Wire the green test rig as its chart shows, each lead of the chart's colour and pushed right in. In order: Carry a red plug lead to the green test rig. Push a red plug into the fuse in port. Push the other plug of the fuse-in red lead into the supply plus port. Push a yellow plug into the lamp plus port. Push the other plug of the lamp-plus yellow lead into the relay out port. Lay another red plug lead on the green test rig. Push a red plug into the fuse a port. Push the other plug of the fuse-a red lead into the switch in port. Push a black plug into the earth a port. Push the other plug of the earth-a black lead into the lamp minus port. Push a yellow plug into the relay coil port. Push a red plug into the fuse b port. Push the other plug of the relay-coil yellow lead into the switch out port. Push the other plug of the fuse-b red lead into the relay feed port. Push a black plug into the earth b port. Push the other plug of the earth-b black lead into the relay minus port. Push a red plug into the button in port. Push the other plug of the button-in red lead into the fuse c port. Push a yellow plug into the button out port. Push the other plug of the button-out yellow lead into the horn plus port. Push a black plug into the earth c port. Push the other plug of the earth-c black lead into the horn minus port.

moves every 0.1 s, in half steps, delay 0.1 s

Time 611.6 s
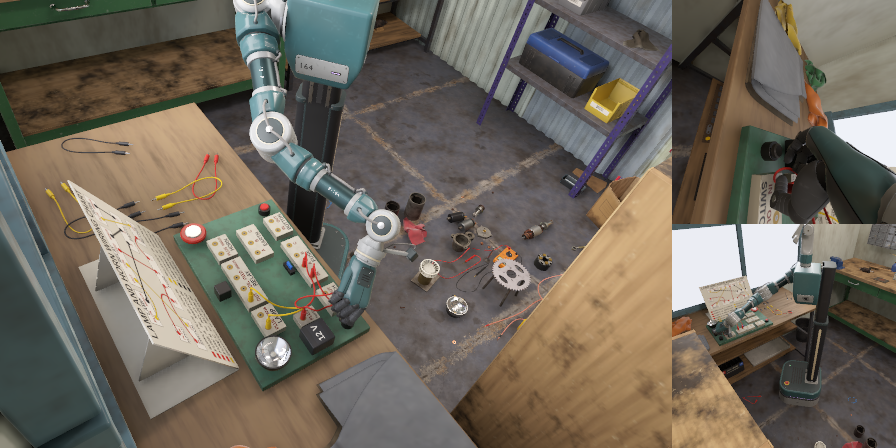C548 R533739405455589500501500400009t518530606i518564608m506544574r490540566l479539559e488680479

R498500501
hold
hold
R499498503l501500501
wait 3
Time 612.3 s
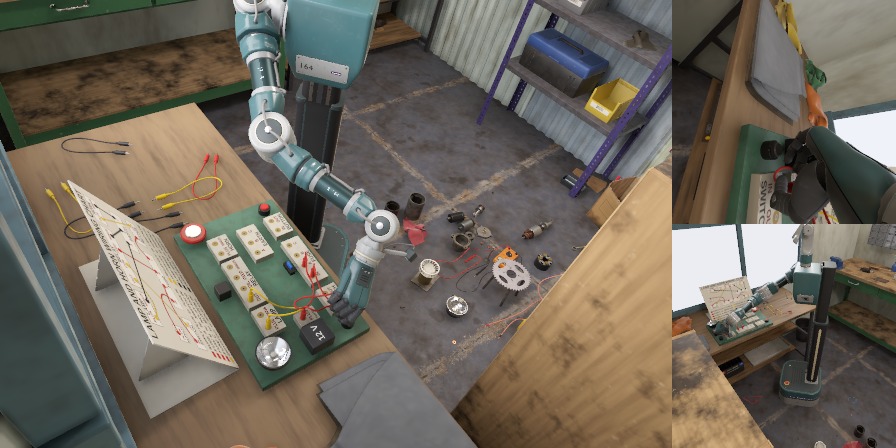C548 R533739405454589500501500400009t518530606i518564608m506544574r490541566l479539560e488680479

hold
hold
hold
R499500503
Rl500499500
hold
R499498503l499500500
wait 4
Rl501500500
hold
hold
Rt500505500i500495500
hold
Ri501495500
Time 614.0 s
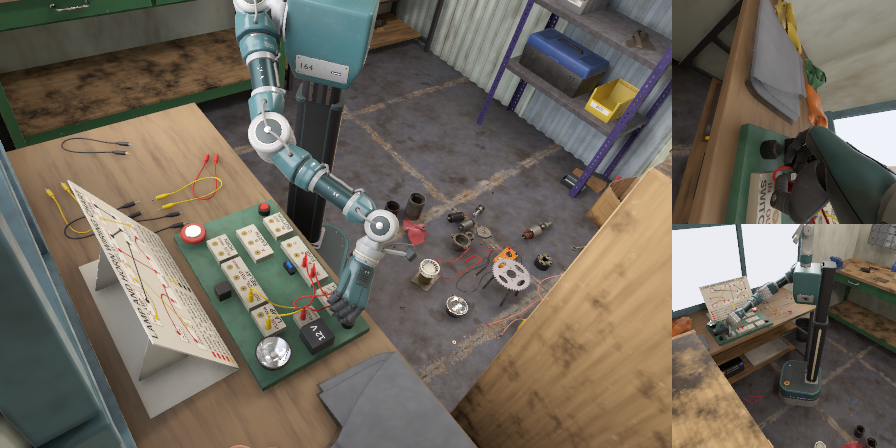C548 R533739405454589500501500400006t518532606i518562608m506544574r490540566l479539560e488680479

Ri501495500
Rt500501500i501495500
Rt500502500i500495500
Rt500503500i500495500
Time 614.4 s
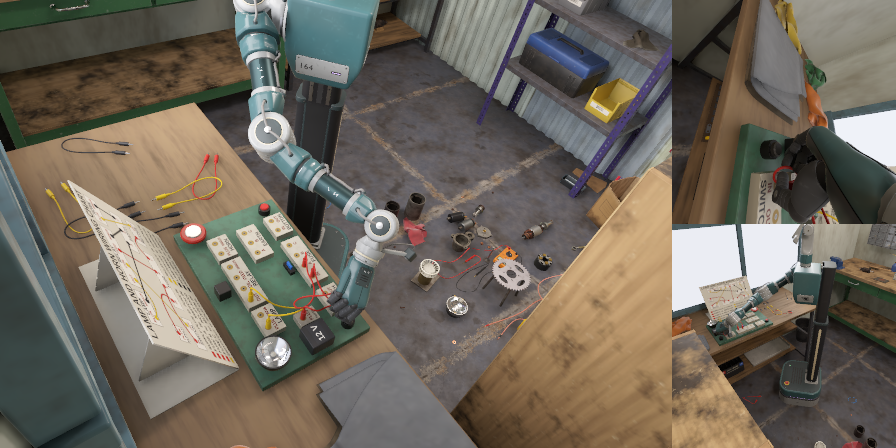C548 R533739405454589500501500400000t518535606i519555608m506544574r490540566l479539560e488680479

Rt500503500i500495500
Rt500503500i501495499
Rt500504500i501495499
Rt500504500
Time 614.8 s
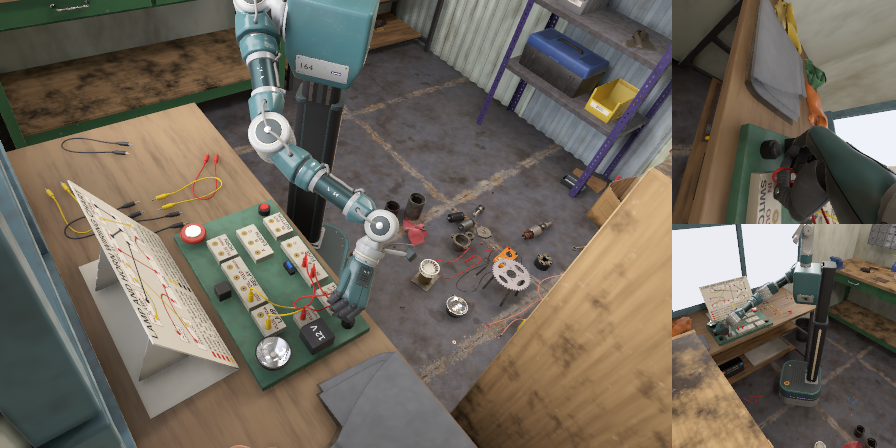C548 R533739405454589500501500400000t518538607i519551608m506544574r490540566l479539560e488680479

Rt500505500
Rt500501499i500498499
Rt501504497i501495497m500500498r500500499l500500499
Rt501505497i501494496m500500497r500500497l500500497
Rm500500497
Rm500500497r500500497l501500497
Rm500500497r500500497
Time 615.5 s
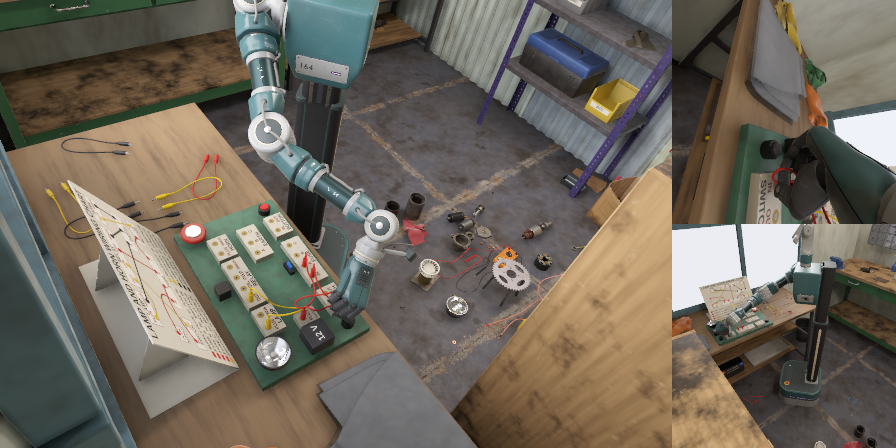C548 R533739405454589500501500400000t518540607i520549607m506544571r490540563l479539557e488680479

Rm500500497l500500498
Rm500500497r500500497l500500498
Rm500500497l500501498
Rm500500497r500501498
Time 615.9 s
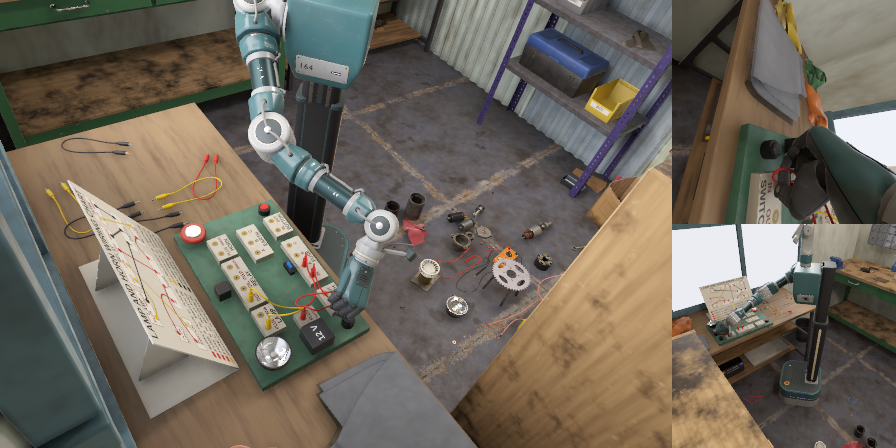C548 R533739405454589500501500400000t518540607i520549607m506544567r490540560l479539554e488680479

Rm500501498l500501499
R503498501r499501499l500501499
R504498499r499501499
R507498496
R506498494r500501499
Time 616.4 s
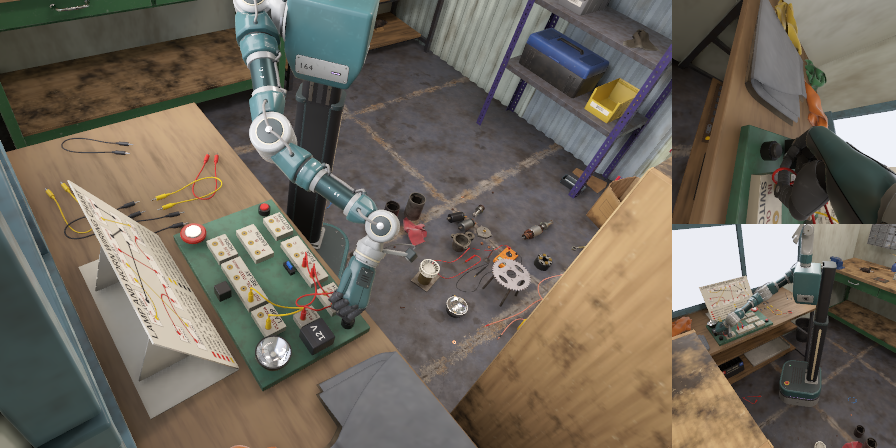C548 R533739404454589500501500400000t518540607i520549607m507545565r490542558l479541553e489680479

R509496495
R509494495
R507492496497500499500
R505490496
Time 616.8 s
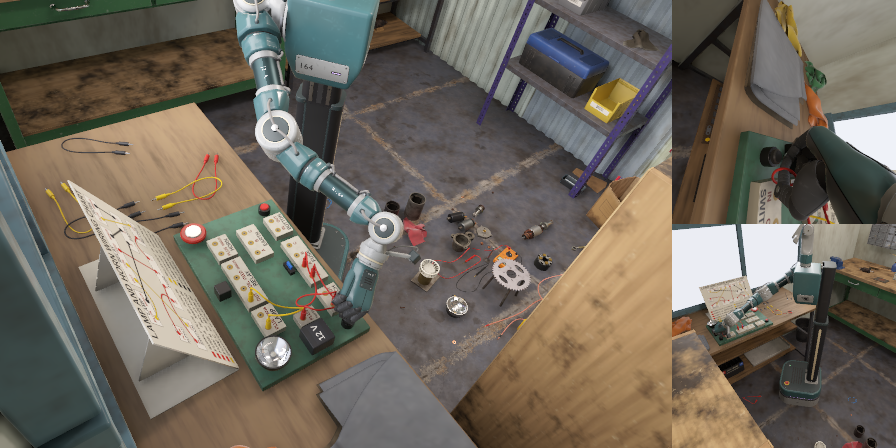C548 R535738403454589500501500400000t518540607i520549607m507545565r490542557l479541552e492679479

R506488498498498501500
R506486498
R504486499500498500500
R503488501500498500500
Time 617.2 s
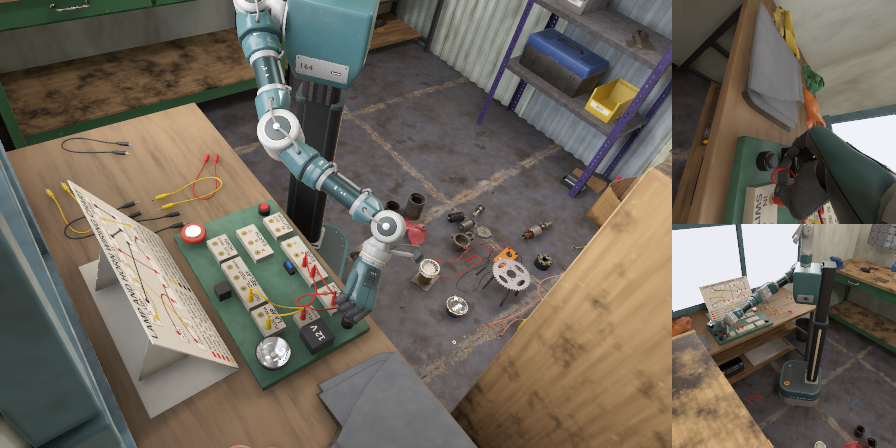C548 R536736402455589498502499400000t518540607i520549607m507545565r490542557l479541552e493677479

R501490502500496500500
R501488504
R499490503
R499494503
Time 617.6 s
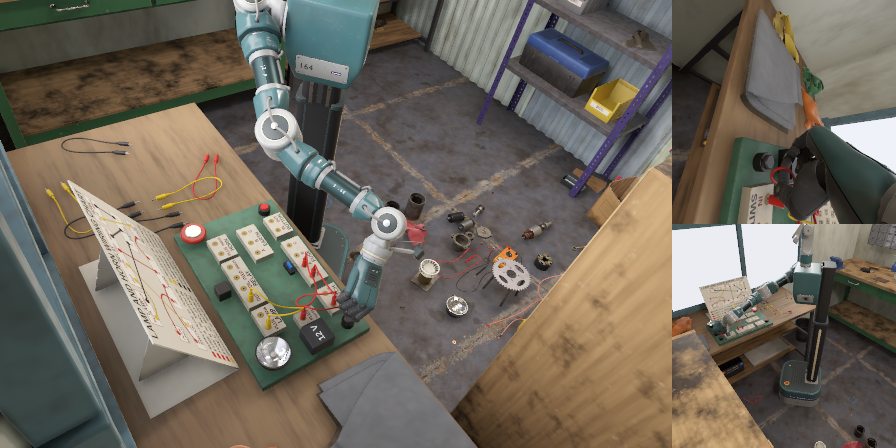C548 R536734402455589498504499400000t518540607i520549607m507545565r490542557l479541552e492677478

hold
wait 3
R502498506499496503500
R503498509500490506500e492496496
R503498516499482511500
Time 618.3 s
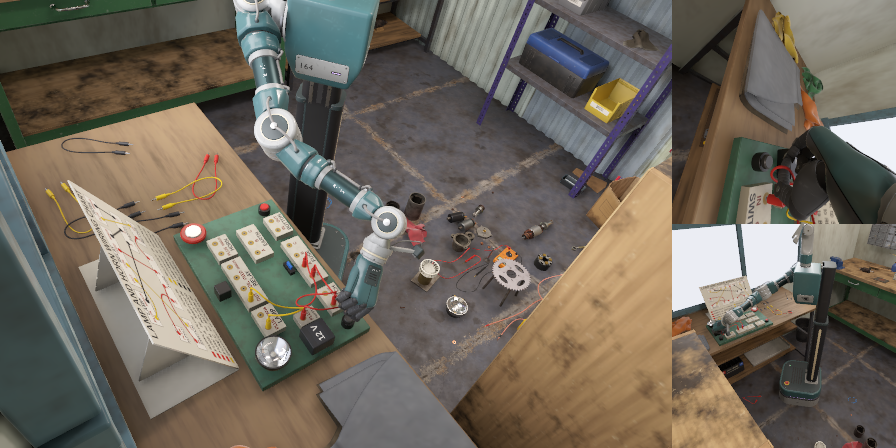C548 R536734402454589497505499400000t518540607i520549607m507545565r490542557l479541552e491677478

R502498518498476513500
R503498520499474515500
R501498521497474516500
R498500520497474516500
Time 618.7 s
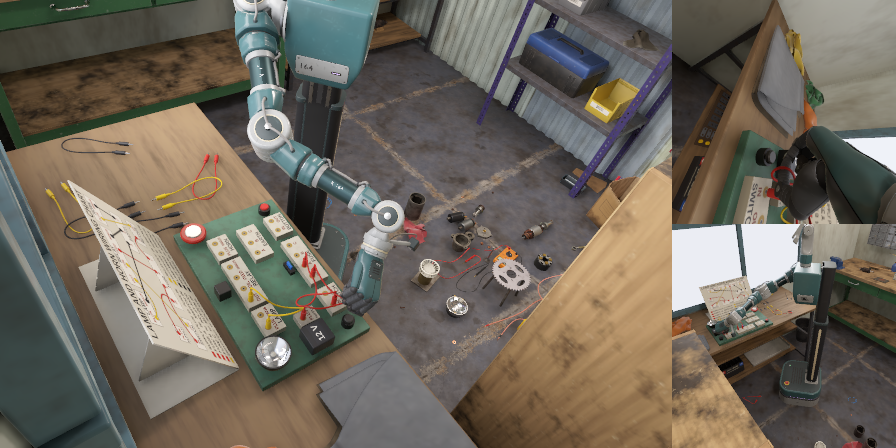C548 R537733405447584489520500402000t518540607i520549607m507545565r490542557l479541552e487678477

R494502519494474515500
R491502518494474515500
R487502517494476515500
R491500516496480512500e472512505
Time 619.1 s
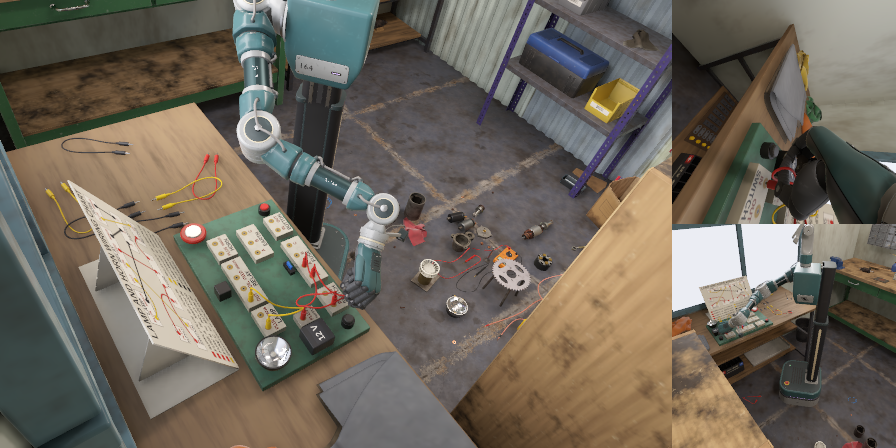C548 R536733408442578476538499408000t518540607i520549607m507545565r490542557l479541552e480679477

R494500513496486508500
hold
R499500504501498502500
hold
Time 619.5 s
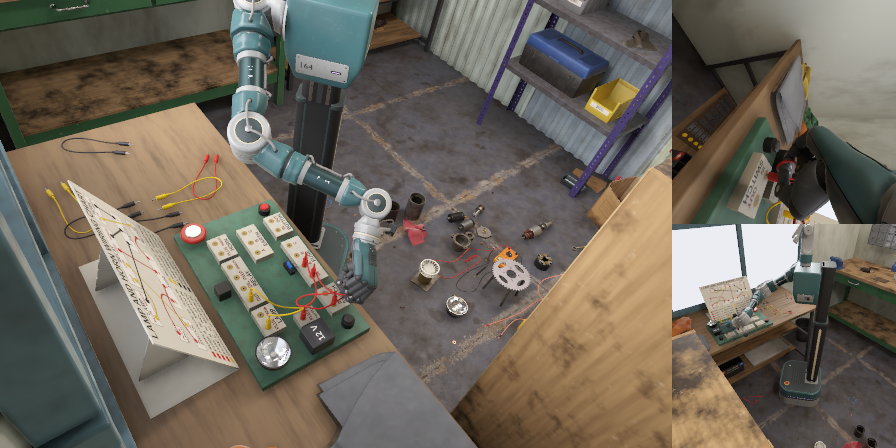C548 R534733409440573467548500412000t518540607i520549607m507545565r490542557l479541552e475681477

R501498502500500500500
hold
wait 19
R497500503i501496497
R495502504t500501498i500501498m500500502r500500502l500500501
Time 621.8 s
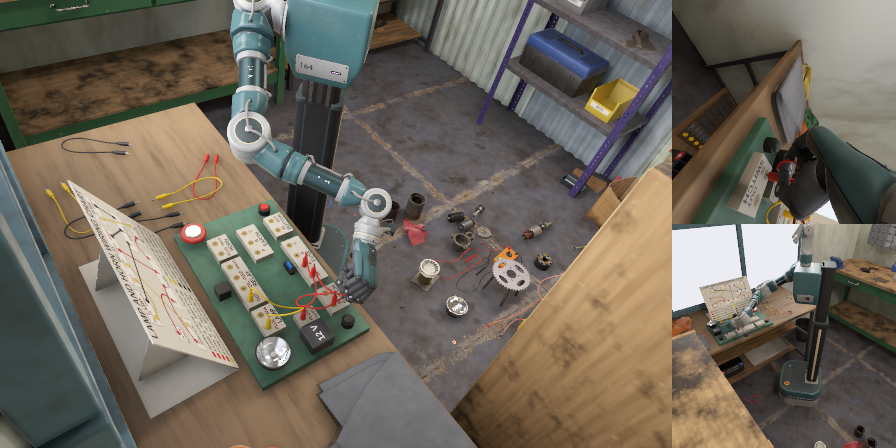C548 R534733410440573468548500412000t518540607i520549607m507545565r490542557l479541552e475681477

R495502504499498503500t500494500i499509500r500500504l500500503
R497500503t500490501i498514501m500498508r500499504l500499503
R497500503t500490501i498513501m500498505r500497504l501498505
R496500501m500499504r500499505
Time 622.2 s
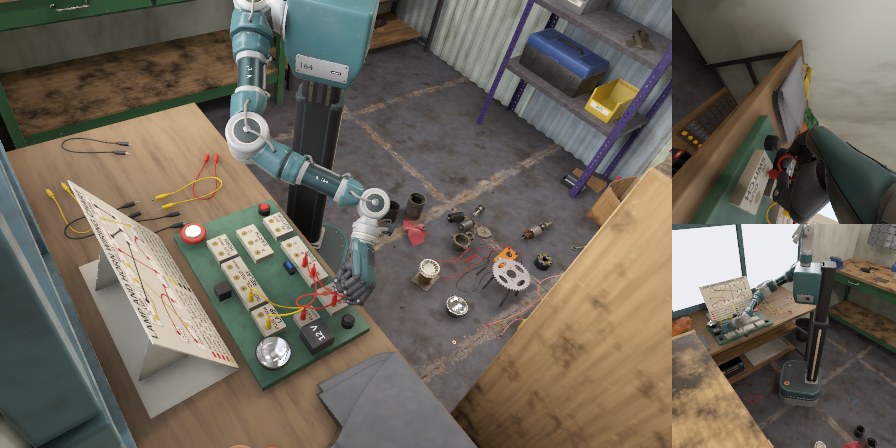C548 R533734410440572467549500413003t518533607i518560608m507543570r490541561l478540555e474681477

R497502503498498501500m500500502r500499503
R497502503m500501503r500500502l500500502
Rr500500501l500500501
hold
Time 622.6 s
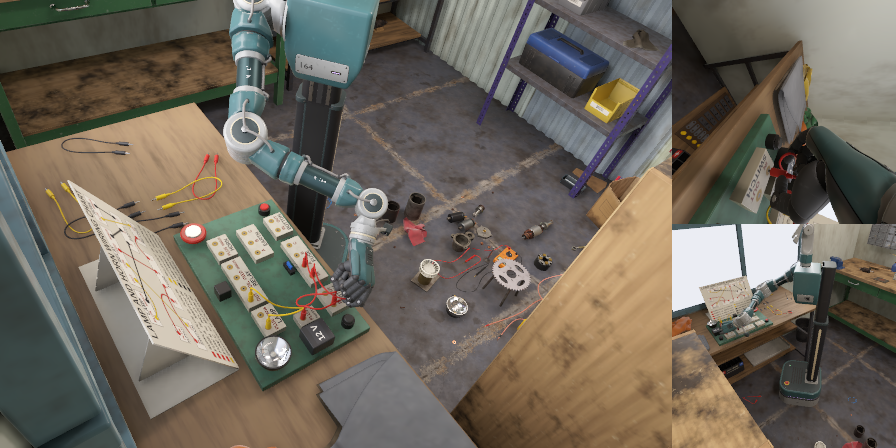C548 R532734410440572466549500413009t518530607i518565608m507543574r490540565l479539559e473681478

hold
R498500501501500502500i500499500e501508504
R497502499499500503500
R494502496499498503500e499516509
R494502494499498503500
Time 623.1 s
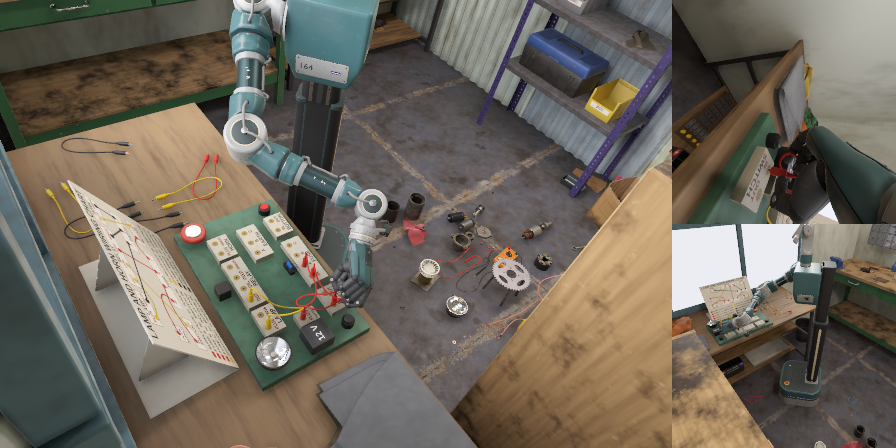C548 R532735409439571465550500413009t518530607i518564608m507544574r490540566l479539560e473683478

R490504495
R490504495
R490504495
R490504495
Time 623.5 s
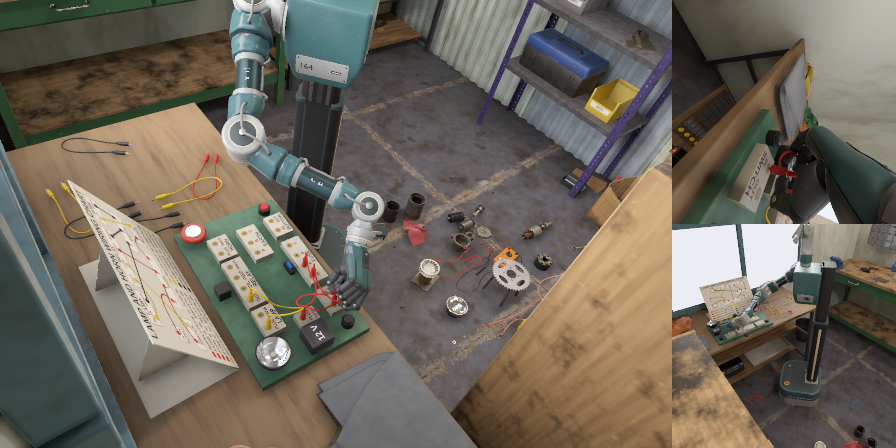C548 R530735408439571465550500413009t518529607i518564608m507544574r490540566l479539560e473684479

R492502496
R496502499
hold
Rm499500501
hold
R501500502
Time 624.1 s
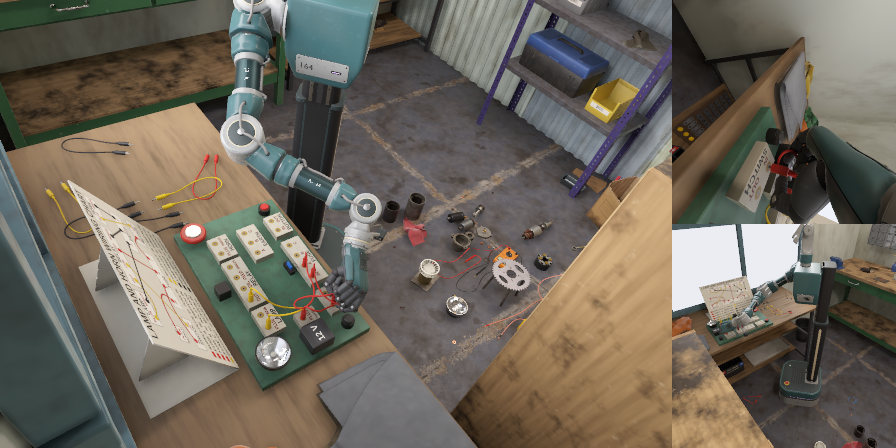C548 R529736407439571465550500414009t518530607i518564608m506544574r490540566l479539560e472684479

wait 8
Rm501499502
hold
hold
R498500501m500500501
hold
R498500501498498505500m499501501
R498500501494496508500
R498498501491494511500m499501501
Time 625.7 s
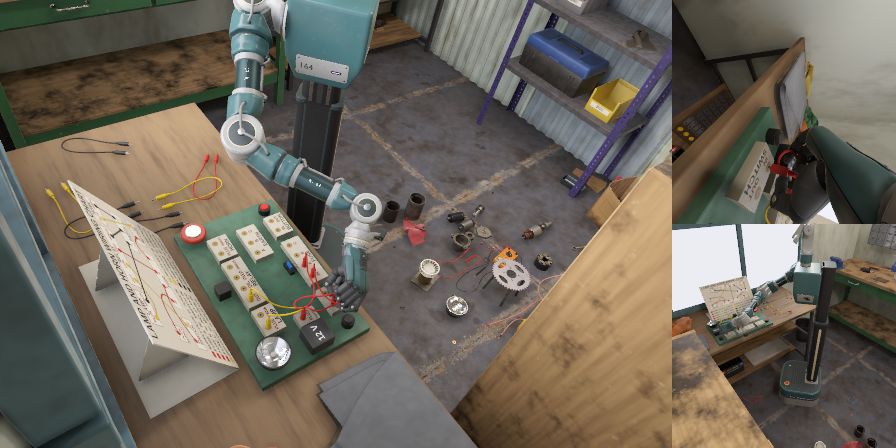C548 R529736407438570464551500414009t518530607i518564608m507543575r490540566l479539560e472684479

R498498501491494511500e502510506
R500498500493494511500m500501500
R500498500494494508500e503514509
R500498500496496506500
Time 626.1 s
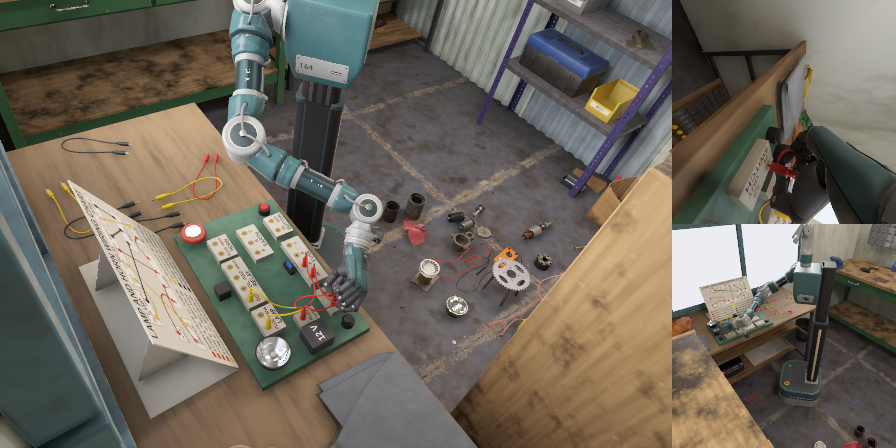C548 R529735407434562457554500416009t518530607i518564608m506544575r490540566l479539560e473686480

hold
R501498502
hold
Rm500499500
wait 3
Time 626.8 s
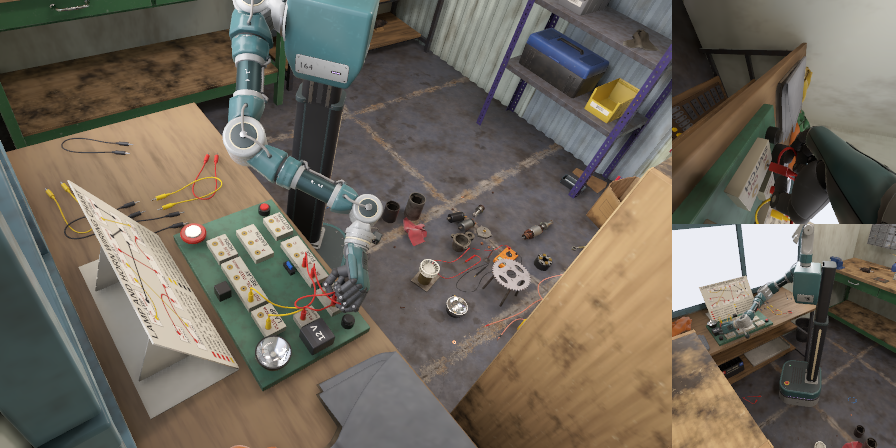C548 R529735407434560456555500417009t518530607i518564608m506543574r490540566l479539560e473686481

Rt500504500i500497500
Rt500505500i501495500
hold
Rt500498499i501495500
Rt500498499i500495500
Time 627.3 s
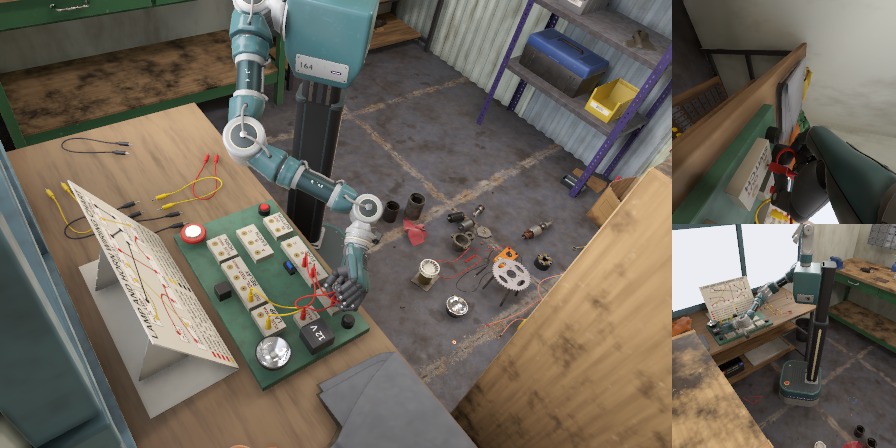C548 R529735407434560456555500417004t517532607i518560608m506543574r490540566l479539560e473686481

Ri500495500
Ri500495500
Rt500502500i500498499
Rt501508497i502493496m500501498r500500498l500501498
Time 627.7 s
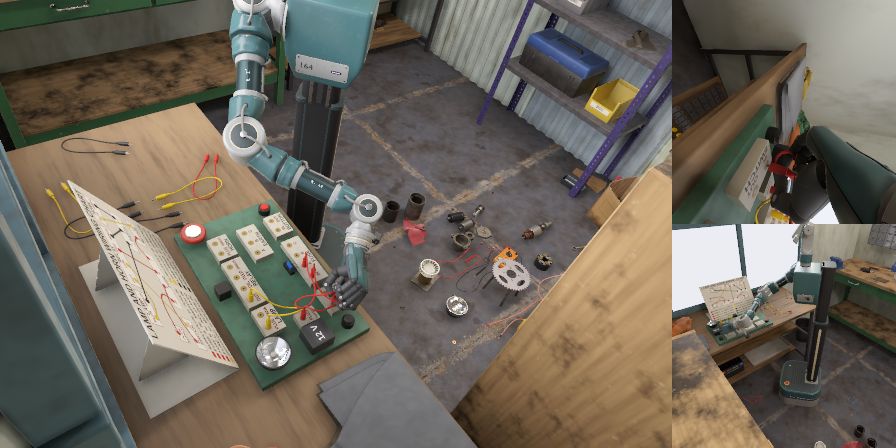C548 R529735406434560456555500417004t517530606i519555608m506543574r490540566l479539560e473686481

Rt501513495i502489493m500500497r500500497l500500497
Rt501513494i502488493m500500497r500500497l501500497
Ri501487492m500500497r500500497l501500498
Rt501512494m500500497r500500497l501501498
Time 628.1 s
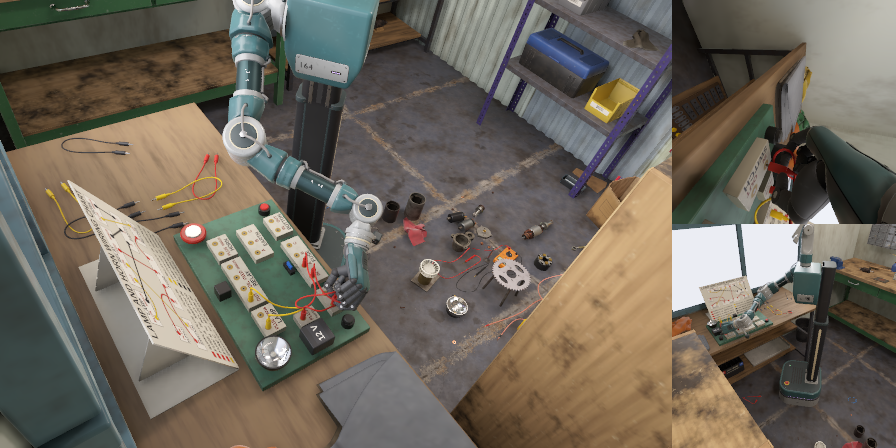C548 R529735406434560456555500417001t518534606i522555608m506543572r490540563l479539557e473686480

Rt501512494m500500497r500500497l500500498
Rm500500497r500500497l500500498
hold
Rt501512494m500500497r500501497l500501498
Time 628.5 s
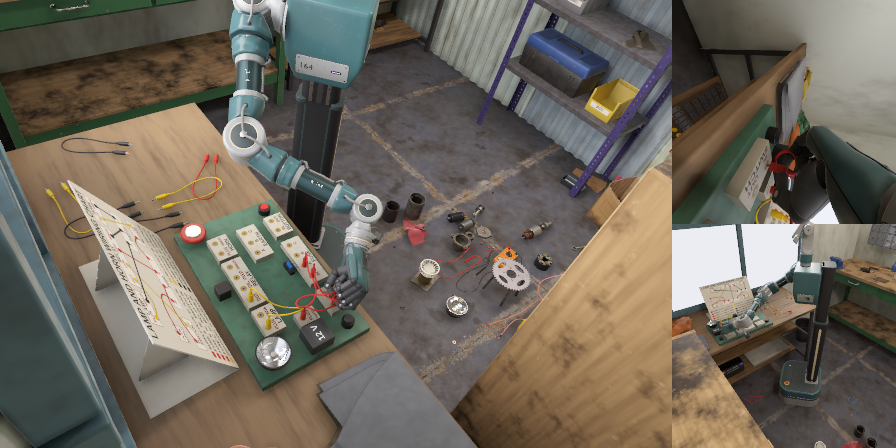C548 R529735407434560456555500417000t518534606i519555608m506544567r490540559l479540554e473686481

hold
Rm500500497l500501498
Rt502514493i503485491m500501498r500501499
R501502502t502514492m500501498l500501499
R501504502t502515492r500501499
Ri503484490r499501499
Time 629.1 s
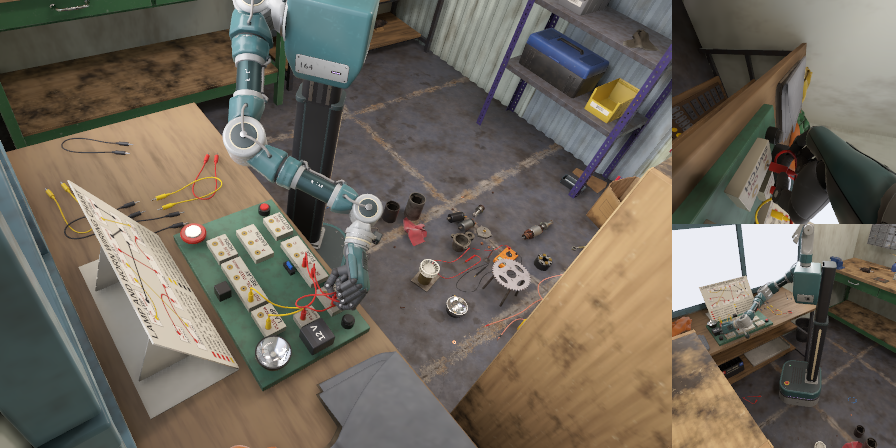C548 R529735406434560456555500417000t517534606i519555608m506545563r490541557l478541551e473686481

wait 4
R499506503
R499508503
hold
hold
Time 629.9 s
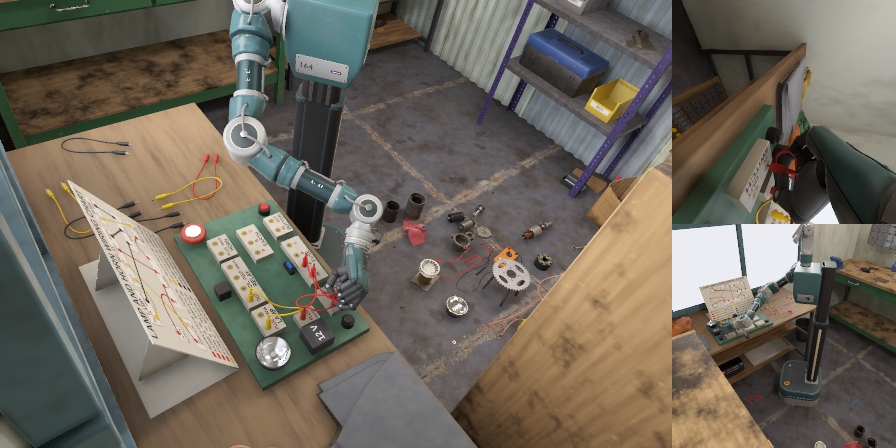C548 R529735406434560456555500417000t517535606i519555608m506545563r490542556l478542551e473687481

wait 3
R499508504
R499510504
hold
hold
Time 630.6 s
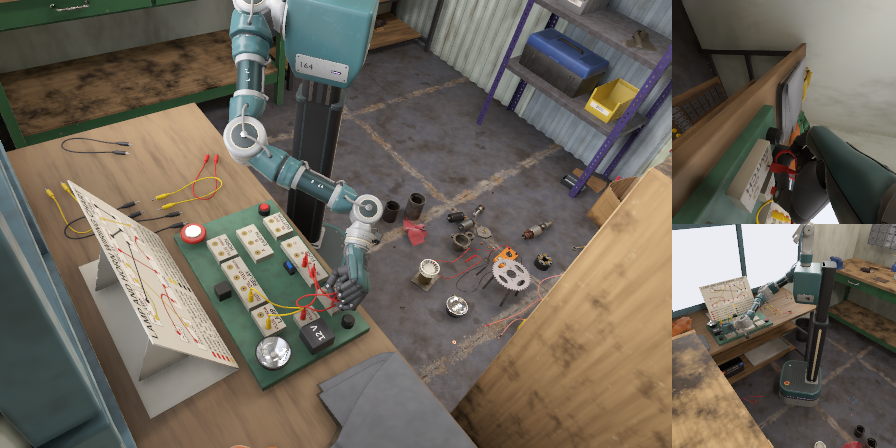C548 R529736407434560456555499417000t516535606i519555608m506545563r490542556l478542551e473687481

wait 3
R499512503
hold
hold
R499512503
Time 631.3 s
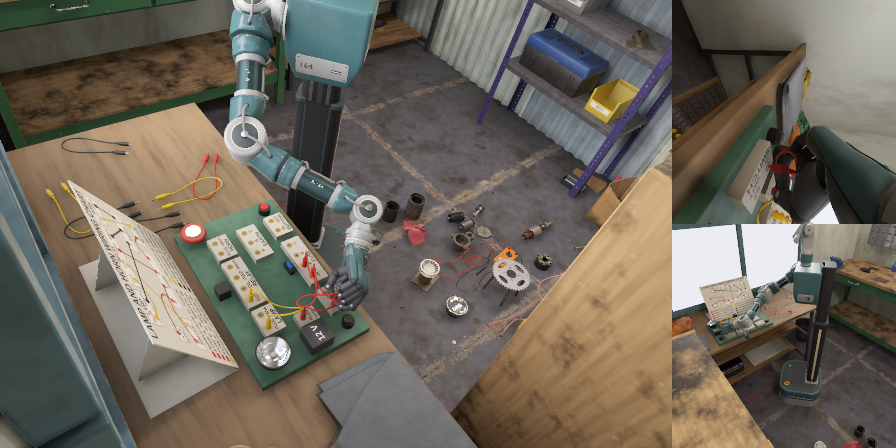C548 R529736406434560455555499417000t516535605i519555608m506545563r490542556l478542551e473687481

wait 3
R497514503
R497516503
hold
R499516503
hold
hold
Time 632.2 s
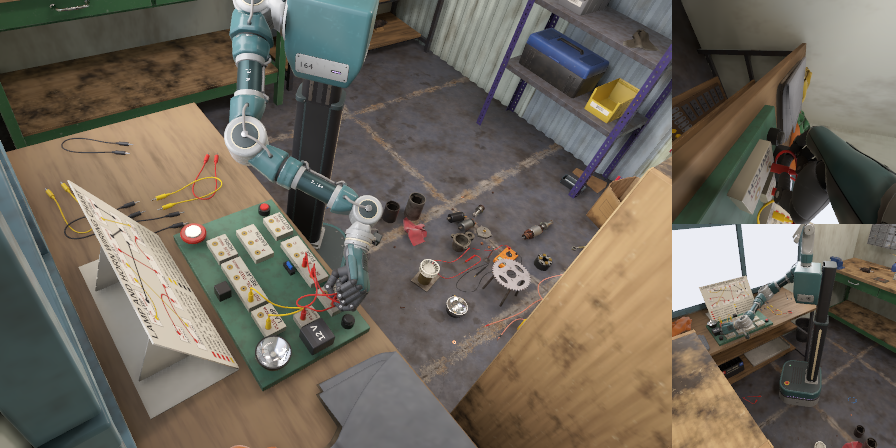C548 R529736406434560455555499417000t515535605i519555608m506545563r490542556l478542551e474687481

hold
R497518503t504515492i504483489r500501500
R498520505
Ri504483489
hold
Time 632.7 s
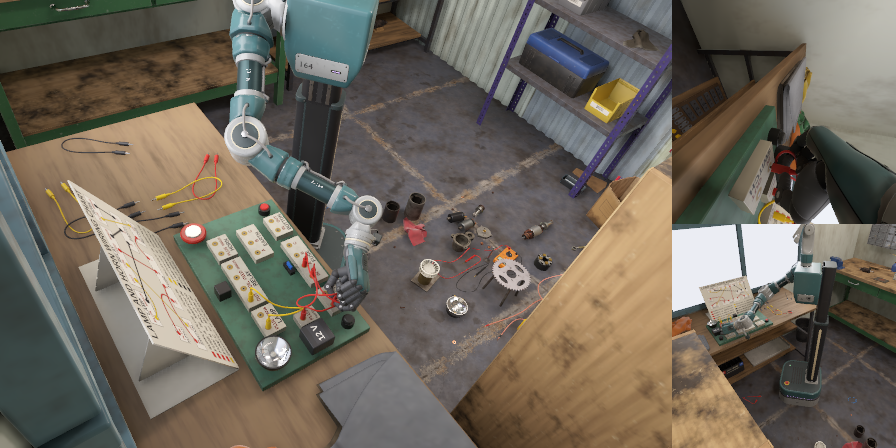C548 R529737407434561455555499417000t515535605i519555608m506545563r490543556l478542551e474687481

hold
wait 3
R498514505
hold
hold
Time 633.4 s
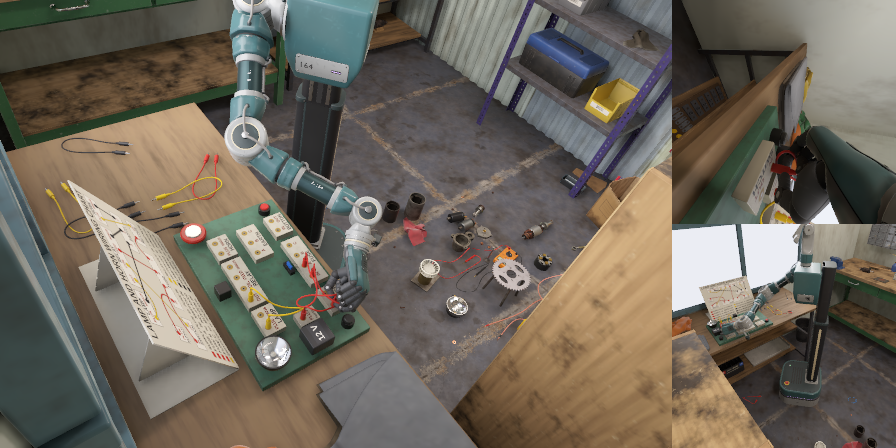C548 R529737407434560455555499417000t515535605i519555608m506545563r490543556l478542551e474687481

hold
hold
R499514503
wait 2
R498516505
R498518505e501514508
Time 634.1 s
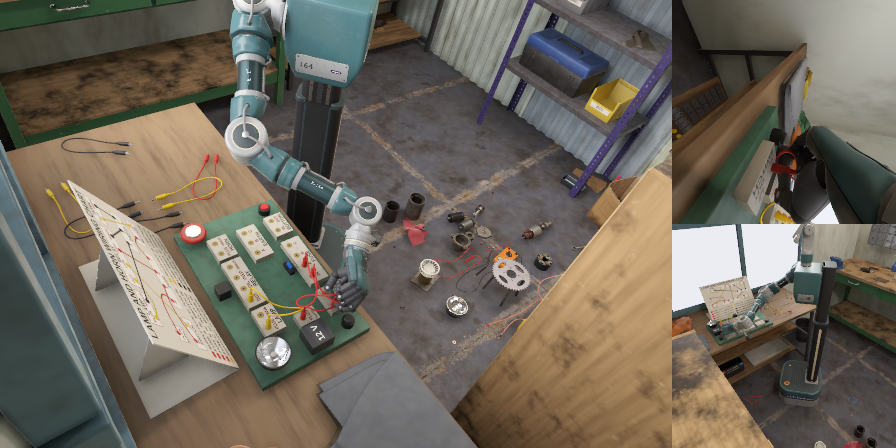C548 R529737407434560455555499417000t515535605i519555608m506545563r490543556l478542551e474687481

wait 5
R497514503
R497512503
R497510503
R495508504
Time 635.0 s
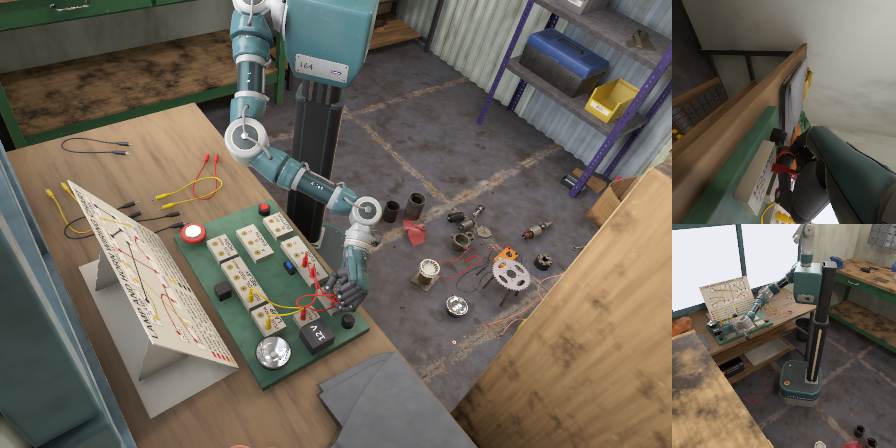C548 R529737407434561455555499417000t515535605i519555608m506545563r490543556l478542551e474689482

R497506503
R497504503
R497502503
R497502503
R499500503
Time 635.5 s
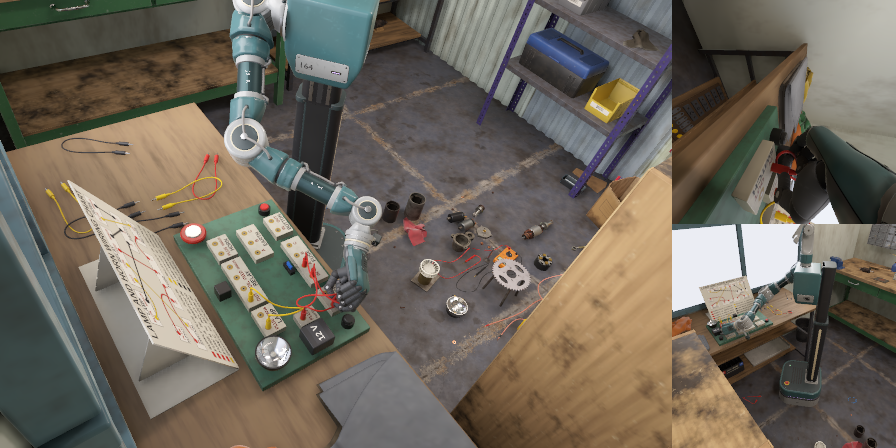C548 R529737407434561456555499417000t516535605i519555608m506545563r490543556l478542551e473688482

R499498503
hold
hold
hold
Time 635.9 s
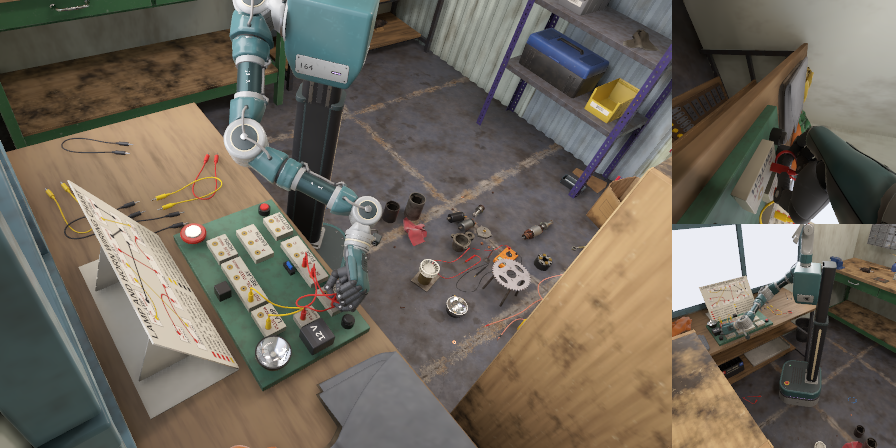C548 R529737407434561456555500417000t516535605i519555608m506545563r490543556l478542551e473688482

hold
hold
R501498502
R501496502
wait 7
R501496502
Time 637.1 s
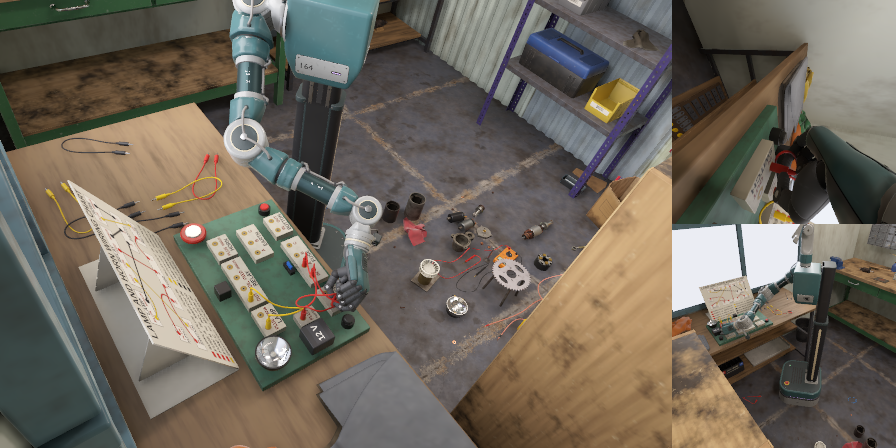C548 R529737407434560456555500417000t517535606i519555609m506545563r490543556l478542551e473688482

R501494502
hold
hold
hold
R499492503
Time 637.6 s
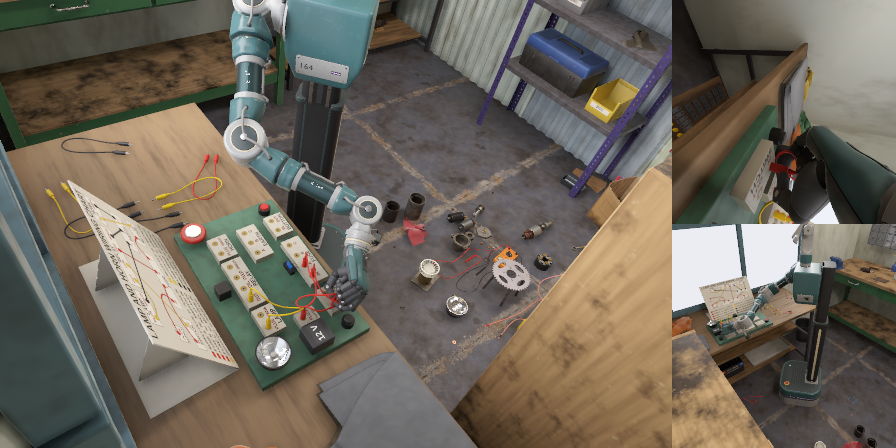C548 R529737407434560456555500417000t517535606i519555609m506545563r490543556l478542551e473688482

hold
hold
hold
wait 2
R501496502t501514492i503485489m500500501
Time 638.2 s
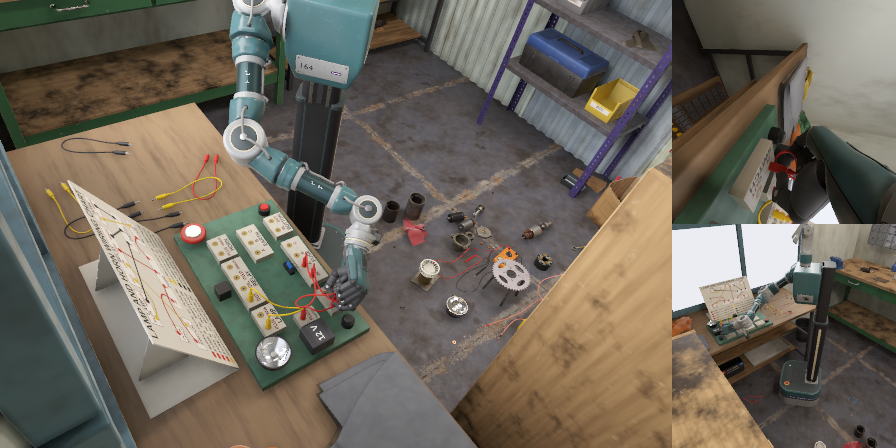C548 R529736407433560456555500417000t518535606i519555609m506545563r490543556l478542551e473688482

Rt500507497i501495494m500498503r500499504l501498502
Rt499498500i499506498m500499506r500498508l500499505
R501498502t499494502i498510499m500498508r500499506l500499505
Rt499493502i499510500m500500504l500499503
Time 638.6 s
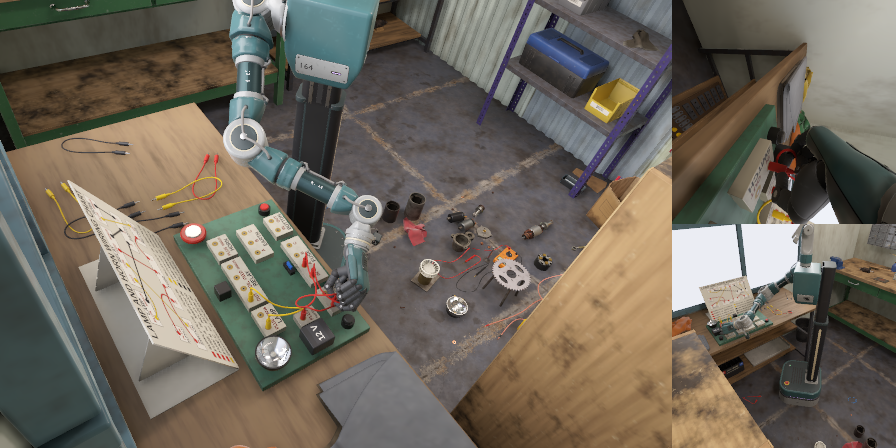C548 R529736407434560456555500417002t518533606i518558607m506543567r490541562l478540555e473688482

Rt499496500i499506500m500500503r500500502l500500502
Rt500499499i500501500m500502505r500500502l500500502
Rt500501499m500501506
Rm500501505r500499501l500500502
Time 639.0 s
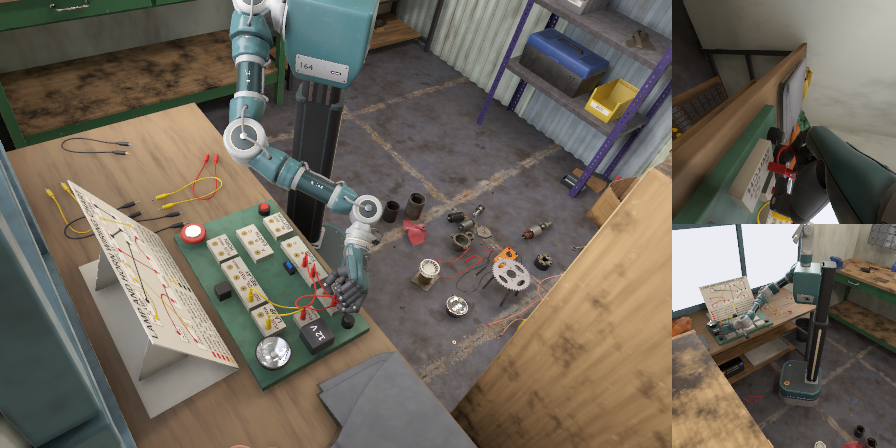C548 R529736407434560456555500417011t517528607i518566608m506543574r490541565l478540558e473688482

R499504503r500499501l501500501
Rm500501502
Rl501499501
hold
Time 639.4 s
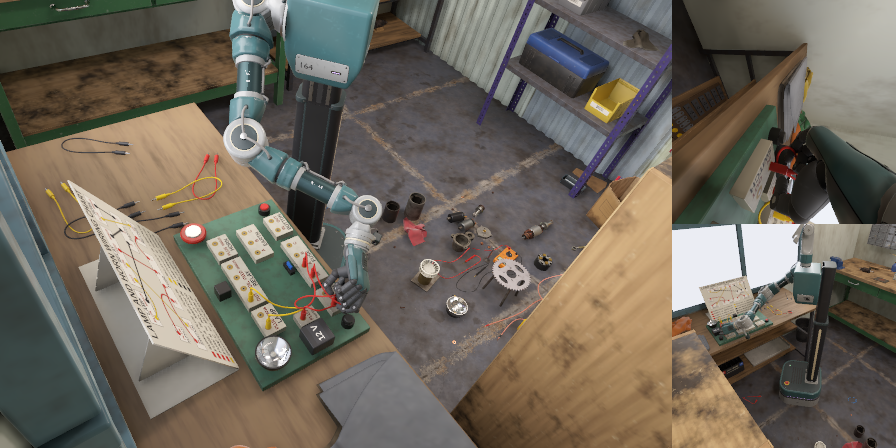C548 R529736407434560456555500417011t517529606i518565608m507544575r490540566l479539560e473688482

Rm499501501
R501500502
R506498504
R510496505m500500501
R511494507
R511494509m500500499
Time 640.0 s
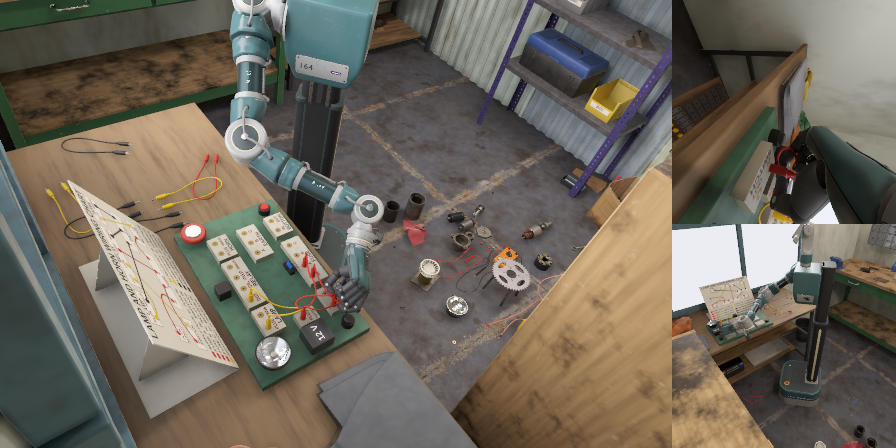C548 R530736407434560456555500417011t517529606i518566608m506544576r490540566l479539560e474688482

R511494509m500500498
R511494507
hold
hold
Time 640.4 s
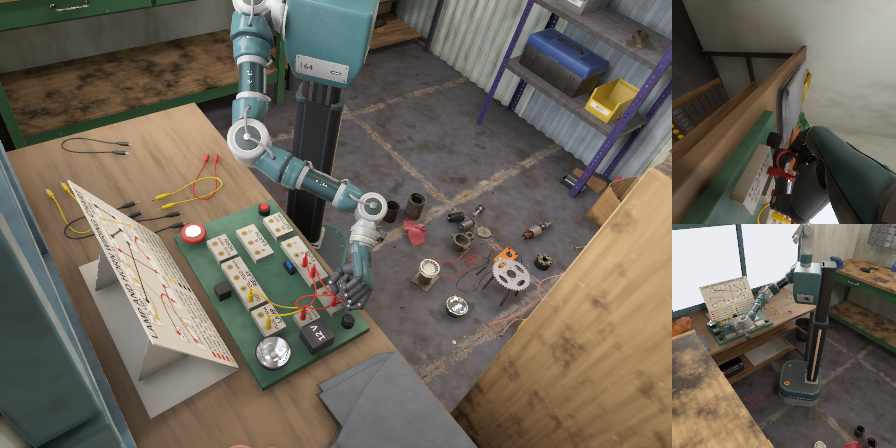C548 R532735409434560456555500417011t517529606i518565608m506544574r490540566l479539560e475688482

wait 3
R500498500
hold
R501496502
hold
hold
R503498501t500497500i499502500
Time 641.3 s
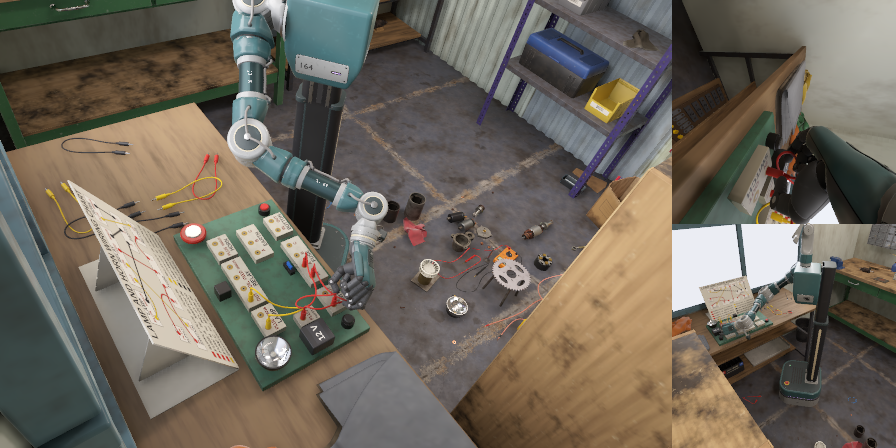C548 R532735408434560456555500417011t517529606i518565608m506544574r490540566l479539560e475688482

R507496502501498502500t500492501i499508500
R511494502t498488501i498513500
R511494502500498500500t497485508i498516509
R511494501500498500500t498487510i499512510
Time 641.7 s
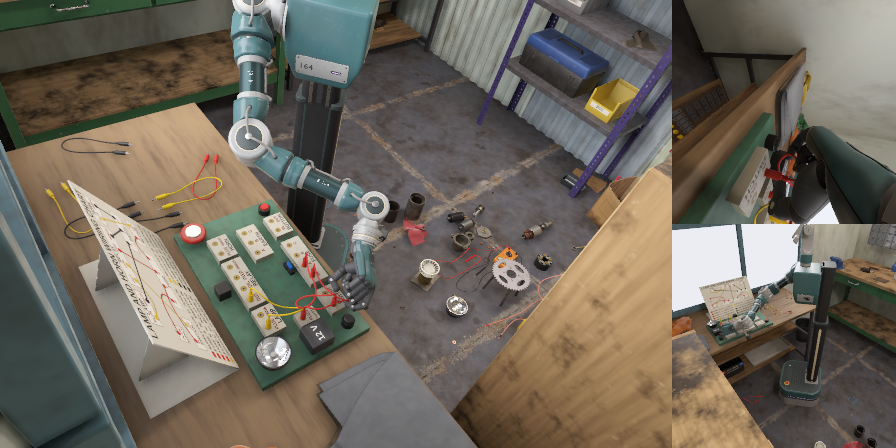C548 R533734408434560455556501417022t517521607i516573608m506544574r490540566l479539560e476688482

R511494501
R511494501500498500500t499496503
R509496501t499499501
R505496502500498500500t501500500
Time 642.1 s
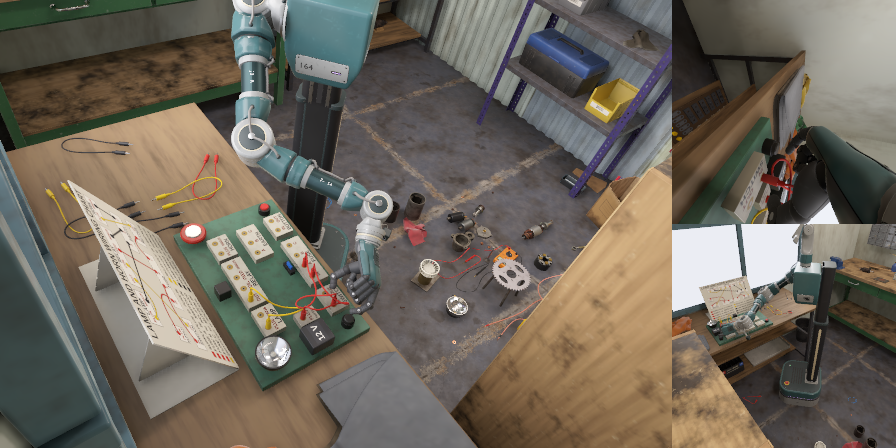C548 R535733408434560455557501418041t515508617i515585618m506544574r490540566l479539560e478687481

R503498501t501500500
hold
hold
hold
